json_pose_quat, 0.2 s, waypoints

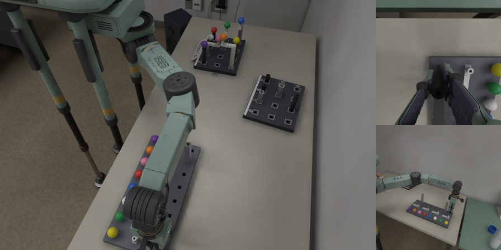R 509 -614 74, 0 0 -100, -100 0 0, 16. Base. Camera 667 -814 876, -19 60 -78, 96 28 -1
{"arm": {"position": [0.509, -0.614, 0.074], "rotation": [0.001, -0.705, 0.709, -0.001], "gripper": 0.016}, "base": [0.000, 0.000, 0.000]}

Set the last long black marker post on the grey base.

{"arm": {"position": [0.510, -0.611, 0.157], "gripper": 0.000}, "base": [0.000, 0.001, 0.000]}
